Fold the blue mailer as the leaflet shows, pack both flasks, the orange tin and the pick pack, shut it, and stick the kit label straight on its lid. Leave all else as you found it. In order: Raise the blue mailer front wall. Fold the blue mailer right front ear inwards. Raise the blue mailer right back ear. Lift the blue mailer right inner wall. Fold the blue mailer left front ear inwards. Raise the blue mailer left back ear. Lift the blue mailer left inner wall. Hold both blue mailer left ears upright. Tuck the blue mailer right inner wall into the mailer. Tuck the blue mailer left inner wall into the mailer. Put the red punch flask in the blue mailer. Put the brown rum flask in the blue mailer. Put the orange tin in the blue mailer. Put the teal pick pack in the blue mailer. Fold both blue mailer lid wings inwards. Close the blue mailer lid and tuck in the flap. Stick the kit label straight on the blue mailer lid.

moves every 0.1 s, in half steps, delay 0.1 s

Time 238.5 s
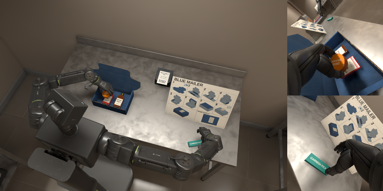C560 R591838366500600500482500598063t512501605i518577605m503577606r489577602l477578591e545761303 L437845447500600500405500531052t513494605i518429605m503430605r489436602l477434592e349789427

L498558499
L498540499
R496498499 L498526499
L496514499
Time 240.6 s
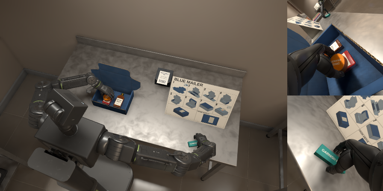C560 R590861364500600500486500599053t513506605i518572605m503572605r489574602l477575592e544774310 L437854447500600500405500531052t513494605i518429605m503430605r489436602l477434592e350793425

Rt500502500i500498500m500497500r500497500l500497500
Rt500505500i500495500m500495500r500495500l500495500
Rm500495500r500495500
Rt500504500i500495500m500495500r500495500l499496500
Rt500504500i500495500m500495500r500495500l499495500
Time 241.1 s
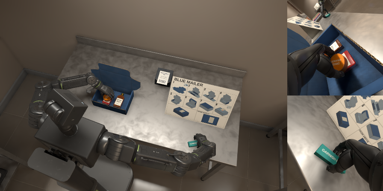C560 R590861364500600500486500599043t513511605i518567605m503567605r489568602l477569592e544774310 L437854447500600500405500531052t513494605i518429605m503430605r489436602l477434592e350793425

Rt500504500i500495500m500495500r500495500l500495500
Rt500504500i500495500m500495500r500495500l500495500
Rt500504500i500495500m500495500r500495500l500495500
Rt500504500i500495500m500494500r500495500l500495500
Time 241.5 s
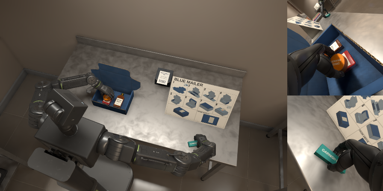C560 R590861364500600500486500599033t513515605i518561605m503561606r489561602l477562592e544774310 L437854447500600500405500531052t513494605i518429605m503430605r489436602l477434592e350793425

Rt499500500i500494500m500497500r500495500l500495500
Rt500504499i500498499m500499499r500494500l500494500
Rt501514497i500495498m500498498
Rt502524494i500492497m500495498r501498499
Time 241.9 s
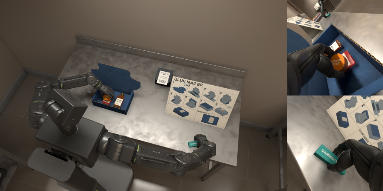C560 R590861364500600500486500599030t513515605i518558605m503558605r489557603l477556592e544774310 L437854447500600500405500531052t513494605i518429605m503430605r489436602l477434592e350793425

Rt501525493i500489497m500494498r501497499
hold
Rt500522494i499488497m500493498r500497499
hold
hold
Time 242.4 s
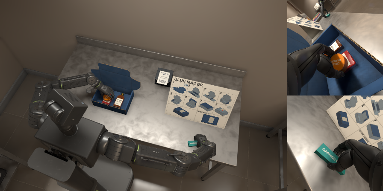C560 R590861364500600500486500599028t514518604i517559605m503558605r489558602l477555592e544774310 L437854447500600500405500531052t513494605i518429605m503430605r489436602l477434592e350793425

R496478499 Lt501488499i500507500m500505499
R496454499 L498496499t500499500i500501500m500501500
R498420499 L498478499t500501500i500499500m500499500r500499500l500499500e499484508
R496398501 L496454499t500501500i500498500m500498500r500498500l500498500
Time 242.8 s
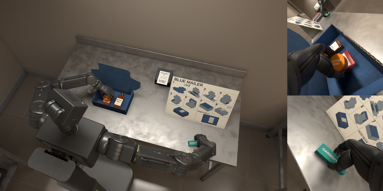C560 R590857364500600500486500599028t514518604i517559605m503558605r489557602l477555592e545769307 L437854447500600500405500531054t513495605i518428605m503430605r489436602l477434592e350793425

R481386506500498500500 L496422499t500501500i500498500m500498500r500497500l500497500
R458390515500494500500t499522494 L492398499501502498500t500502500i500497500m500497500r500496500l500497500
R423414531500488500500 L476388502506506496500t500505500i500495500m500493500r500490500l500490499
R389442549502482501500 L454390504512512491500t500504500i499495500m500494500r500488500l500490498
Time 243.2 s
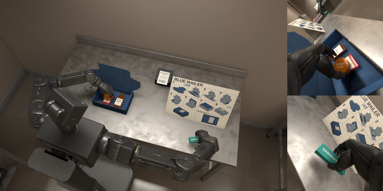C560 R586839366501600500484500599028t514518604i517559605m503558605r489557602l477555592e544757299 L436841447500600501405500531059t513497605i518425605m503426605r489432602l477430592e346786427

R361468560501478503500 L429402508519518488500t500502500l500493498
R351480565501474503500 L410412512523524485500
R348488566499474502500 L401420515527528484500
R347490568500474500500 L397424514528530482500
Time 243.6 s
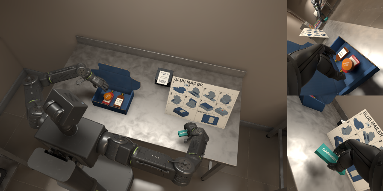C560 R564833375501600500471501596028t514518604i517559605m503558605r489558602l477555592e543752297 L425824449508599512409502542067t513500605i517421605m503421605r489421602l477421590e332778423

R347492568502474501500t498522494 L397424514528530482500
R347490568501474503500 L397426514528530482500
R348490566501474503500 L396426515528530482500
R348490566501476503500 L399426514528528482500
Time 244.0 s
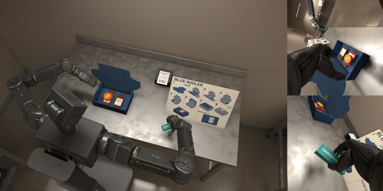C560 R538832387501600499457501590028t512517604i517558605m503558605r489558602l477555592e545757301 L408811452522594526418503557067t513500605i517421605m503421605r489421602l476421590e318770414

R351490565502476501500 L412436513525524484500
R351490565502476501500 L430448511521520489500
R351490565500476500500 L457470508514512492500
R351490565500476500500 L477484504
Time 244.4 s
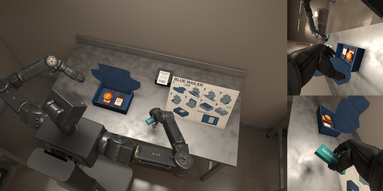C560 R512830398500600500445500583028t512517604i517558605m503558605r489558602l477555592e546770312 L394800454534587536427500568067t513500605i517421605m503421605r489421602l476421590e310763406

R352490567502476501500
R353490565502474501500
R351490565502474501500
R351488565502474501500
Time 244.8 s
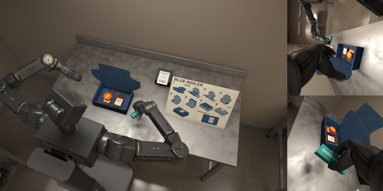C560 R487829409500600500433501574028t512517604i517558605m503558605r489558602l477555592e541785333 L393799455535586536428500569067t513500605i517421605m503421605r489421602l476421590e310762405

R352490567502474501500
R359496572500470500500e427536642
R392514592500458500500
R430532611502444501500 L501500496
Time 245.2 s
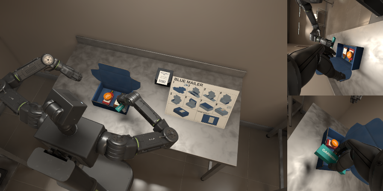C560 R462828421501600499422501562028t512517604i517558605m503558605r489558602l477555592e529793357 L392799455535586536428500569067t513500605i517421605m503421605r489421602l476421590e310762405

R468542610502442501500
R492540593503450503500
R505526557503468503500
hold
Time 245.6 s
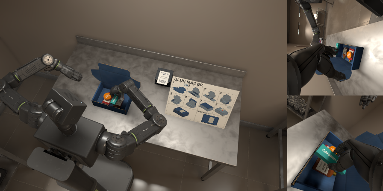C560 R455835439500600499406501534028t512517604i517558605m503558605r489558602l477555592e517793372 L393800455535586536428500569067t513500605i517421605m503421605r489421602l476421590e310762405

Rt501522494
hold
L501498498
hold
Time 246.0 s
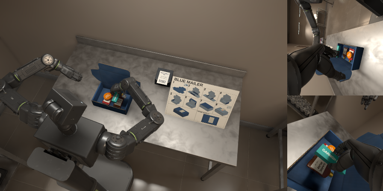C560 R456836441500600500405500531028t512517604i517558605m503558605r489558602l477555592e516793372 L393799454535586536428500569067t513500605i517421605m503421605r489421602l476421590e310762405

hold
hold
R504500495501500498500 L504498495
R506500496
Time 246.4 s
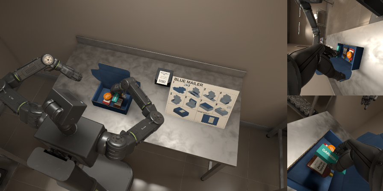C560 R456836441500600500405500531028t512517604i517558605m503558605r489558602l477555592e516793372 L393799455535586536428500569067t513500605i517421605m503421605r489421602l476421590e310762405

hold
hold
hold
R505516498
R508538496
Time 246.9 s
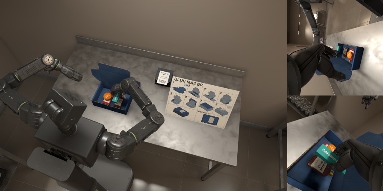C560 R456836441501600500405500531028t512517604i517558605m503558605r489558602l477555592e517793372 L393799455535586536428500569067t513500605i517421605m503421605r489421602l476421590e310762405

R508564496
R505578498
R503572499
R503556497
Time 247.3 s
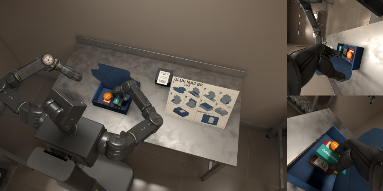C560 R457847441500600500405500531028t512517604i517558605m503558605r489558602l477555592e514798371 L393799454535586536428500569067t513500605i517421605m503421605r489421602l476421590e310762405

R501538496
R501526496
hold
R501506498
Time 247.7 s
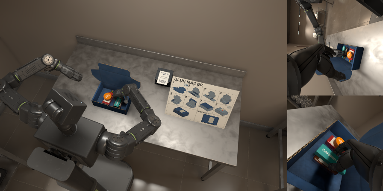C560 R458854441500600500405500531028t512517604i517558605m503558605r489558602l477555592e512800370 L393799454535586536428500569067t513500605i517421605m503421605r489421602l476421590e310762405

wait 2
Rt501517496i501492498m501495499r500497499
Rt500506499i500497500m500498500r500499500
Rt500499500i500501500m500501500r500501500l500501500
Rt500499500i499501500r500502500l500502500
Rt500499500i500502500m500502500r500502500l500503500
Rt500498500i500502500m500503500r500503500l500503500
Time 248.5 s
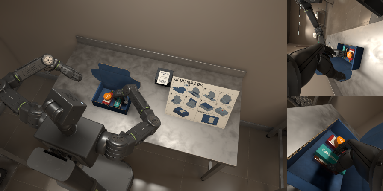C560 R457854441501600500405500531032t513515605i517560605m503560605r489560602l477557592e512800370 L393799454535586536428500569067t513500605i517421605m503421605r489421602l476421590e310762405

Rt500495500i500506500m500506500r500507500l500507500
Rt500496500l500510500
Rt500499500m500504500
Rl500505500
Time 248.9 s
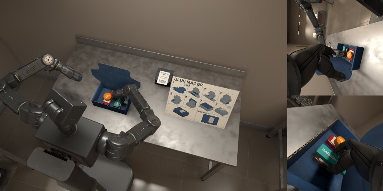C560 R458854441501600500405500531042t512511605i517566605m503566605r489566602l477567592e512800370 L393799454535586536428500569067t513500605i517421605m503421605r489421602l476421590e310762405

R501496498i501501500
R501476498 L506498496
R501452496r501500500 L511498493
R503420497500498500500
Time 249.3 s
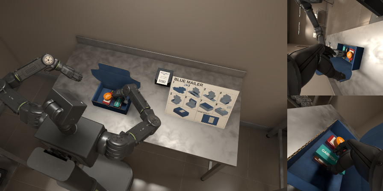C560 R457851441501600500405500531042t513512605i518567605m503567605r489567602l477569592e513799370 L393799454535586536428500569067t513500605i517421605m503421605r489421602l476421590e310762405

R508396495502496501500e531458507
R527384484509490499500e549450494
R549382471518484498500
R576390455529476498500
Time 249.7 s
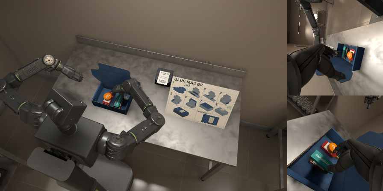C560 R461833439501600505404500526042t513512605i518567605m503567605r490567602l477569592e521791369 L394799454535586536428500569067t513500605i517421605m503421605r489421602l476421590e310763406

R595396445535470498500
R607402439539466497500
R611406436539464497500
R613408437540464495500
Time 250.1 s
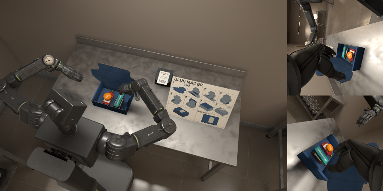C560 R478816431499596527400497508042t513512605i518567605m503567605r490567602l477569592e535785355 L394799454535586536428500569067t513500605i517421605m503421605r489421602l476421590e310762406

R609410440540464495500
R596420448536468496500
R575436457529474498500
R548460473
